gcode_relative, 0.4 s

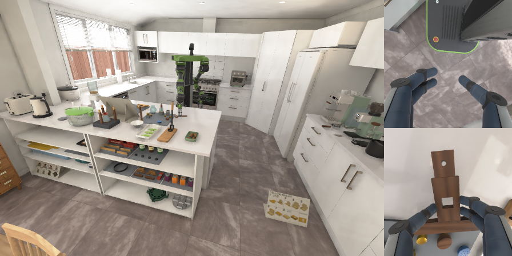R 641 -569 966, 20 -12 -97, 90 -37 23, 38, tips 0 -28 144, 12 27 146, -12 27 146. L 37 218 762, 0 0 -100, -100 0 0, 40, tips 0 29 145, 12 -28 146, -12 -28 146. Base. Camera 2180 -1500 1675, -73 53 -44, 57 82 4

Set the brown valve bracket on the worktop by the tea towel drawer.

T1 G91 G1 X2.7 Y3.0 Z-1.0 A-0.1 B0.6 C16.6 S22.8
T2 G91 G1 X0.0 Y0.0 Z0.0 A0.0 B0.0 C0.0 S39.9
